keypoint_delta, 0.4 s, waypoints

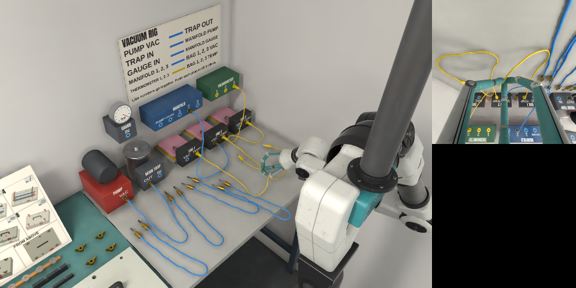R 194 1045 1094, -46 74 49, -88 -33 -33, 0, tips 0 -5 200, 6 4 201, -4 3 201. Base. Camera 1101, 0 64 77, 100 0 0

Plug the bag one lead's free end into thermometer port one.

R501504500500501499500501499t500508497i492494497m508495496 B500500500
